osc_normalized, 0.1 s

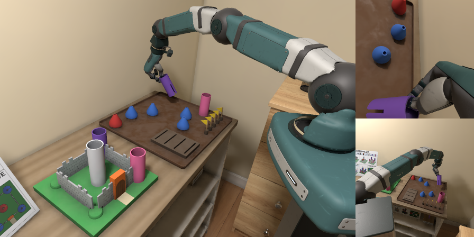R 458 -600 134, -46 -31 -83, 86 6 -50, 0, tips 15 40 125, 16 52 126, 7 44 68. Base. Camera 402 454 557, -4 -86 -51, -100 -1 9

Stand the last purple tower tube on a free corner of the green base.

[0.006, 0.010, 0.004, 0.000, 0.000, 0.000, 1.00, 0.000, 0.000, 0.000, 0.000, 0.000, 0.000, 0.000, 0.000, 0.000, 0.000, 0.000, 0.000]
